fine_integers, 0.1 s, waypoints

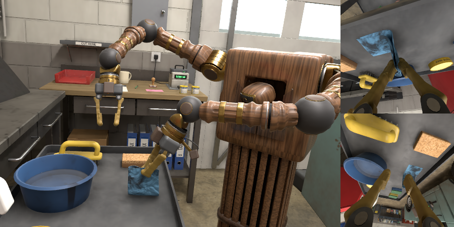R 499 -369 998, 25 28 -93, -73 68 1, 34. L 538 -158 913, 35 -36 -87, 70 71 -2, 3. Camera 1073 293 1265, -78 -57 -25, -60 80 8
49880,-36892,99827,-11058,25565,2222,3409,53815,-15807,91271,9987,24532,-2914,301

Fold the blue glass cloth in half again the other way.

49967,-36911,99729,-11097,25549,2187,3409,51426,-17601,90271,10688,23678,-745,620
